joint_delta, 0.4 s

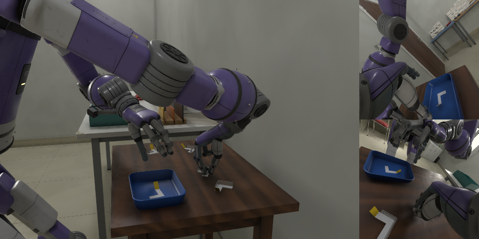R joints 83 8 -68 43 90 -92 -115, 487 -33 21, 0 1 -100, -81 58 0, 0, tips 15 41 124, 23 54 125, 7 55 125, -10 41 57. L joints 47 37 -72 129 2 -42 22, 334 -73 94, 33 -29 -90, -37 83 -41, 96, tips 15 8 124, 24 -104 125, 6 -104 125, -10 -40 66. Torso joints 426. Base. Camera 256 -712 331, 21 95 -23, 98 -22 0

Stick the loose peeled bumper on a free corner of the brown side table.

R515556515595557476600500t502515495i498493497m499494497r500501498 L507492472547430429445463t500478500i500520501m500520500r500500500 B500500500
